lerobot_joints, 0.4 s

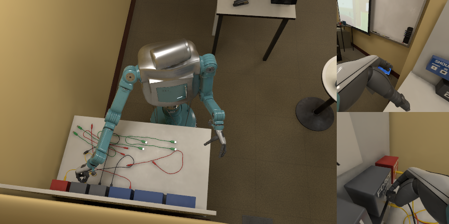R joints 46 33 0 61 -16 -72 106, 596 -631 175, 61 -21 -76, -30 -95 2, 2, tips 12 35 123, 16 59 125, 6 45 63. L joints 11 -1 4 123 10 -69 57, 527 197 193, 53 -62 -58, -76 -65 0, 96, tips 15 12 123, 21 -106 124, 4 -106 125. Torso joints 381. Base. Camera 881 -64 1781, -38 1 -92, 14 99 -4
{"right_j1.pos": 46.1, "right_j2.pos": 32.7, "right_j3.pos": -0.5, "right_j4.pos": 60.7, "right_j5.pos": -16.5, "right_j6.pos": -71.7, "right_j7.pos": 106.2, "right_grip.pos": 2, "right_thumb_x.pos": 11.8, "right_thumb_y.pos": 35.2, "right_thumb_z.pos": 123.3, "right_index_x.pos": 15.7, "right_index_y.pos": 58.9, "right_index_z.pos": 125.2, "right_middle_x.pos": 6.4, "right_middle_y.pos": 44.8, "right_middle_z.pos": 62.7, "left_j1.pos": 11.1, "left_j2.pos": -0.9, "left_j3.pos": 4.1, "left_j4.pos": 123.4, "left_j5.pos": 9.9, "left_j6.pos": -68.5, "left_j7.pos": 56.9, "left_grip.pos": 100, "left_thumb_x.pos": 15.2, "left_thumb_y.pos": 12.0, "left_thumb_z.pos": 123.1, "left_index_x.pos": 21.2, "left_index_y.pos": -105.7, "left_index_z.pos": 124.2, "left_middle_x.pos": 4.1, "left_middle_y.pos": -106.2, "left_middle_z.pos": 125.3, "t1.pos": 381.2, "forward.pos": 0.0, "left.pos": 0.0, "turn_left.pos": 0.0}

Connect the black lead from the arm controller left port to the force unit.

{"right_j1.pos": 44.8, "right_j2.pos": 32.8, "right_j3.pos": 0.0, "right_j4.pos": 62.2, "right_j5.pos": -16.1, "right_j6.pos": -71.2, "right_j7.pos": 106.3, "right_grip.pos": 0, "right_thumb_x.pos": 19.5, "right_thumb_y.pos": 67.0, "right_thumb_z.pos": 107.4, "right_index_x.pos": 22.8, "right_index_y.pos": 25.2, "right_index_z.pos": 107.0, "right_middle_x.pos": 6.4, "right_middle_y.pos": 44.8, "right_middle_z.pos": 62.8, "left_j1.pos": 11.2, "left_j2.pos": -0.9, "left_j3.pos": 4.1, "left_j4.pos": 123.2, "left_j5.pos": 9.9, "left_j6.pos": -68.5, "left_j7.pos": 56.9, "left_grip.pos": 100, "left_thumb_x.pos": 15.1, "left_thumb_y.pos": 12.0, "left_thumb_z.pos": 123.1, "left_index_x.pos": 21.2, "left_index_y.pos": -105.7, "left_index_z.pos": 124.2, "left_middle_x.pos": 4.1, "left_middle_y.pos": -106.2, "left_middle_z.pos": 125.3, "t1.pos": 381.2, "forward.pos": 0.3, "left.pos": -0.1, "turn_left.pos": 0.1}
